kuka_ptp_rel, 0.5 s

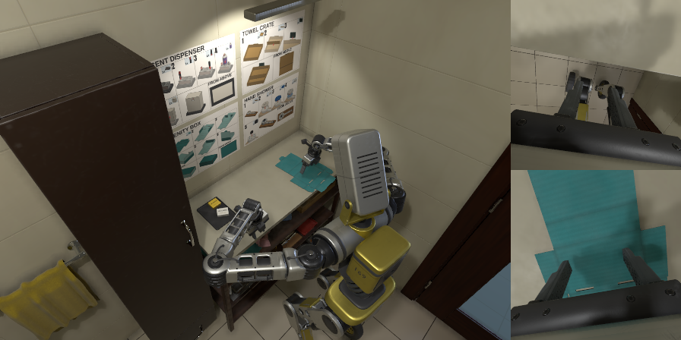R joints 80 48 -86 77 -99 74 -162, 564 -302 862, 20 4 -98, 19 -98 0, 80. L joints 93 63 -96 126 -87 77 -111, 356 195 908, 2 -17 -98, 11 -98 18, 40. Torso joints 373. Base. Camera -257 662 2032, 58 -43 -69, -60 -80 0

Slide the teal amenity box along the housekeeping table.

R: PTP_REL {A1 -2.94, A2 -1.03, A3 -0.83, A4 -0.73, A5 -1.49, A6 -3.28, A7 0.79}
L: PTP_REL {A1 -0.04, A2 -0.10, A3 -0.02, A4 -0.15, A5 0.01, A6 -0.01, A7 -0.06}
